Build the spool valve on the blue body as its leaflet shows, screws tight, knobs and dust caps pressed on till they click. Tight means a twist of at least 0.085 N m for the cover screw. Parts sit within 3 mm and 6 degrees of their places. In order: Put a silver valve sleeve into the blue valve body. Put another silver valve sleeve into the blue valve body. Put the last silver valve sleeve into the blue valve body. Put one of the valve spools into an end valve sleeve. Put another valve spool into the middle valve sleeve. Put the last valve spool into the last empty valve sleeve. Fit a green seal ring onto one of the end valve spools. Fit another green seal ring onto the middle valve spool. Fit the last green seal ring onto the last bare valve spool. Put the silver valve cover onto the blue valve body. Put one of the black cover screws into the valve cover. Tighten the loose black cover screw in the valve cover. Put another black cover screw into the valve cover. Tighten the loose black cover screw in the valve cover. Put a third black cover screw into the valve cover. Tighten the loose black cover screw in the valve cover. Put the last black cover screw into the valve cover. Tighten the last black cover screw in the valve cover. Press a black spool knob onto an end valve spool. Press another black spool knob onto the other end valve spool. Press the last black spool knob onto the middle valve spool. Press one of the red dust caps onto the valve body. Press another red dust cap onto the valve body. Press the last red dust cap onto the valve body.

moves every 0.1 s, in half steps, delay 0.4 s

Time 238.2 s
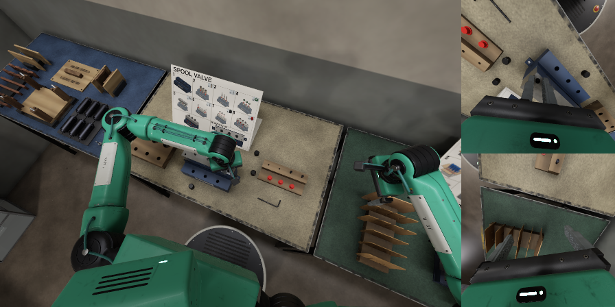C566 R600680292500600500499500600110e621643204 L484704316500600500408500461018e395653343

L496500499500392500500
L496498499500392500500
L498498499500394500500
L498498499500394500500e497498501
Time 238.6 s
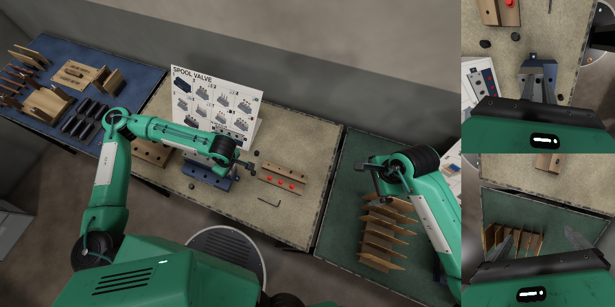C566 R600680292500600500499500600110e621643204 L484704316500600500462500408018e395653343

L498498499500394500500
L499498497501394498500
L499498497501392498500
L496500499500392500500e500500500
